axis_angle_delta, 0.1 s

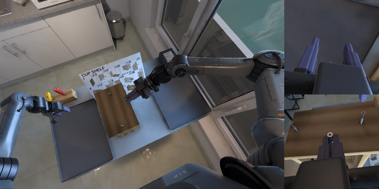R 399 -30 370, -8 89 -44, 100 9 0, 6. L 555 386 156, 0 -4 -100, 1 -100 4, 47. Base. Camera 209 -21 949, 30 -13 -94, -40 -92 0

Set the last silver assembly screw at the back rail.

right position: 0.1 -0.2 -0.2; rotation: -0.94 -0.33 0.04 0.7; gripper: 0.5
base: 0.0 0.0 0.0
